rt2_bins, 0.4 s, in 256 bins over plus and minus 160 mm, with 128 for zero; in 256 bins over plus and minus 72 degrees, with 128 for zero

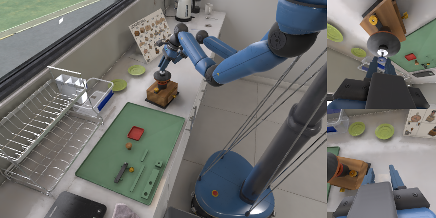R 640 -168 1024, 62 24 -75, 36 -93 0, 44. L 621 24 1079, 30 33 -89, -73 68 0, 24. Base. Camera 91 845 1737, 37 -59 -71, -84 -54 1

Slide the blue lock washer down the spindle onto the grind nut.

0 128 128 128 128 128 128 136 129 128 120 128 128 128 207 128 128 128
